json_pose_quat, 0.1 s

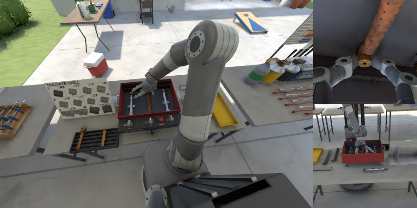R 619 54 96, 41 10 -91, -11 99 6, 19, tips 0 -23 176, 30 123 159, 0 19 178, -30 122 159. Base. Head -15 55. Camera 10 138 773, 55 -15 -82, -26 -97 0
{"arm": {"position": [0.619, 0.054, 0.096], "rotation": [0.213, -0.048, 0.975, 0.043], "gripper": 0.019, "thumb": [0.000, -0.023, 0.176], "index": [0.030, 0.123, 0.159], "middle": [0.000, 0.019, 0.178], "ring": [-0.030, 0.122, 0.159]}, "base": [0.000, 0.000, 0.000], "head": [-0.263, 0.960]}

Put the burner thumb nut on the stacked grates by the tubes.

{"arm": {"position": [0.619, 0.054, 0.097], "rotation": [0.210, -0.105, 0.970, 0.056], "gripper": 0.003, "thumb": [0.000, -0.003, 0.168], "index": [0.030, 0.115, 0.165], "middle": [0.000, -0.010, 0.164], "ring": [-0.030, 0.114, 0.165]}, "head": [-0.265, 0.959]}
